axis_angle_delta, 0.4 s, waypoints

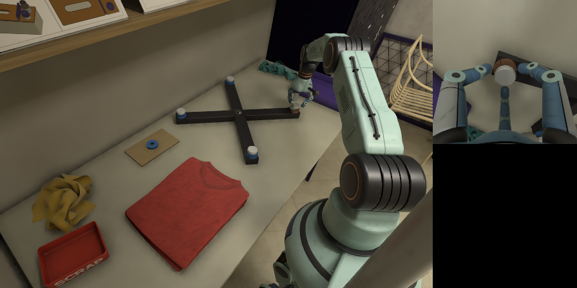R 384 -554 69, 0 0 -100, 81 59 0, 53, tips 0 -34 146, 30 17 147, -30 17 147. Base. Camera 65 472 761, 44 -57 -70, -77 -64 4

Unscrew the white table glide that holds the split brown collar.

position: 0.0 0.0 0.0; rotation: 0.00 0.00 -1.00 51.7; gripper: 5.3; thumb: 0.0 0.0 0.0; index: 0.0 0.0 0.0; middle: 0.0 0.0 0.0
base: 0.0 0.0 0.0
